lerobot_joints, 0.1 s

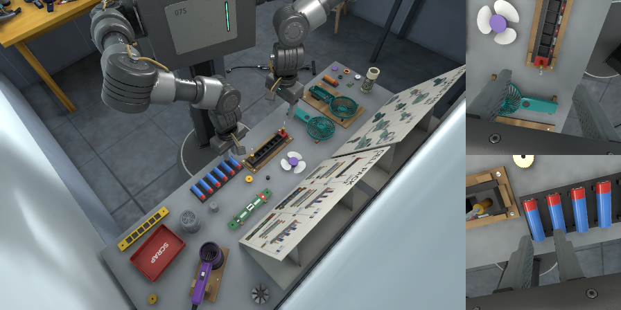R joints 105 1 -122 109 -56 5 -7, 435 -45 85, 0 0 -100, 38 -92 0, 24. L joints 120 21 -115 130 -62 13 128, 406 151 200, 0 0 -100, -92 -38 0, 70. Torso joints 729. Base. Camera 944 -168 924, -51 13 -85, 35 94 -6
{"right_j1.pos": 105.1, "right_j2.pos": 1.4, "right_j3.pos": -121.6, "right_j4.pos": 109.5, "right_j5.pos": -56.0, "right_j6.pos": 4.7, "right_j7.pos": -7.2, "right_grip.pos": 22, "left_j1.pos": 119.8, "left_j2.pos": 20.8, "left_j3.pos": -115.3, "left_j4.pos": 129.7, "left_j5.pos": -61.8, "left_j6.pos": 12.7, "left_j7.pos": 128.3, "left_grip.pos": 64, "t1.pos": 729.0, "forward.pos": 0.0, "left.pos": 0.0, "turn_left.pos": 0.0}

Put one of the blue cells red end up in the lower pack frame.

{"right_j1.pos": 103.6, "right_j2.pos": 0.5, "right_j3.pos": -122.1, "right_j4.pos": 108.7, "right_j5.pos": -55.8, "right_j6.pos": 3.5, "right_j7.pos": -7.1, "right_grip.pos": 22, "left_j1.pos": 119.8, "left_j2.pos": 20.9, "left_j3.pos": -115.3, "left_j4.pos": 129.7, "left_j5.pos": -61.8, "left_j6.pos": 12.7, "left_j7.pos": 128.3, "left_grip.pos": 64, "t1.pos": 729.0, "forward.pos": 0.1, "left.pos": 0.0, "turn_left.pos": 0.0}
